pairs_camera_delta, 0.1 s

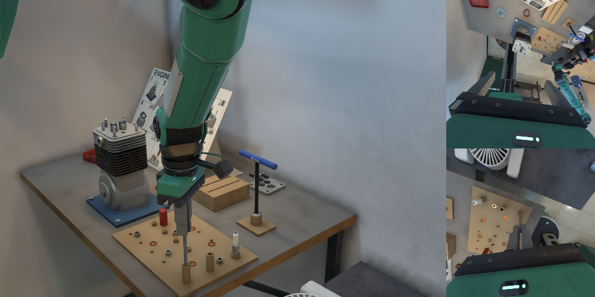R -75 151 917, 1 93 37, -35 35 -87, 6. L -168 -445 1240, -27 95 -13, 79 14 -60, 110. Base. Camera 610, -1 -93 -38

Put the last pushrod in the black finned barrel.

R: position x=+0 y=-20 z=-9 rotation rx=+0.1 ry=+0.1 rz=-0.1 grip=+1 | L: position x=+0 y=+0 z=+0 | base forward=+0 left=+0 turn_left=+0.0
